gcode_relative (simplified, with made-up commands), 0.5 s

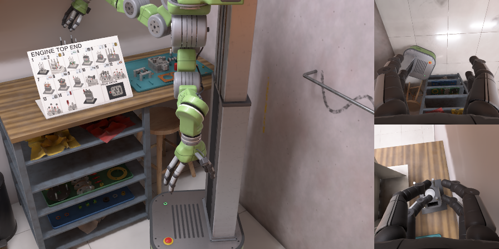R 601 -562 1072, 58 21 -79, 34 -94 0, 18, tips 18 -18 146, 18 17 147, -18 17 146, -18 -17 147. L 96 468 924, 0 0 -100, 93 37 0, 126, tips 18 74 147, 18 -74 147, -18 -74 147, -18 74 147. Base. Camera 225 1472 1782, -10 -84 -54, -99 10 2

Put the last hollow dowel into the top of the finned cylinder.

T1 G91 G1 X-27.3 Y-17.9 Z-8.1 A1.5 B2.4 C-6.5 S21.2
T1 M100 (thumb) 0.0 -1.0 0.1
T1 M100 (index) 0.0 1.1 0.2
T1 M100 (middle) 0.0 1.3 -0.1
T1 M100 (ring) 0.0 -1.7 -0.2
